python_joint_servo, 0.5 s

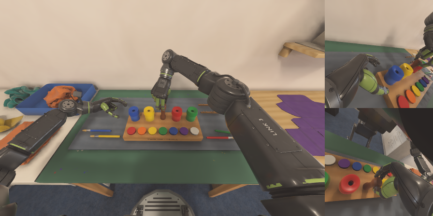R joints 91 -1 -86 35 123 -109 -112, 505 -1 146, -1 2 -100, -91 42 2, 24, tips 15 27 124, 26 65 125, 6 66 126, -10 43 56, -22 42 51. L joints 37 58 -37 87 121 -50 6, 518 230 100, -16 -85 -49, -98 18 1, 79, tips 15 1 125, 24 -93 126, 6 -93 126, -10 -40 66, -21 -39 60. Torso joints 359. Base. Head 0 45. Camera 104 3 531, 71 0 -71, 0 -100 0
right.servo_j([1.594, -0.020, -1.507, 0.604, 2.144, -1.910, -1.963])
right.gripper.move(0.024)
right.move_thumb(0.015, 0.027, 0.124)
right.move_index(0.026, 0.065, 0.125)
right.move_middle(0.006, 0.066, 0.126)
right.move_ring(-0.010, 0.043, 0.056)
right.move_little(-0.022, 0.042, 0.051)
left.servo_j([0.640, 1.012, -0.651, 1.510, 2.110, -0.872, 0.112])
left.gripper.move(0.079)
left.move_thumb(0.015, 0.001, 0.125)
left.move_index(0.024, -0.093, 0.126)
left.move_middle(0.006, -0.093, 0.126)
left.move_ring(-0.010, -0.040, 0.066)
left.move_little(-0.021, -0.039, 0.060)
torso.move(0.359)
base.move(0.000, 0.000, 0.000)
head.move(0.000, 0.785)

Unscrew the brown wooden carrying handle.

right.servo_j([1.582, 0.054, -1.483, 0.720, 2.158, -1.821, -1.798])
right.gripper.move(0.019)
right.move_thumb(0.015, 0.026, 0.124)
right.move_index(0.026, 0.066, 0.125)
right.move_middle(0.006, 0.067, 0.126)
left.servo_j([0.641, 1.012, -0.651, 1.511, 2.109, -0.872, 0.113])
left.move_middle(0.006, -0.094, 0.126)
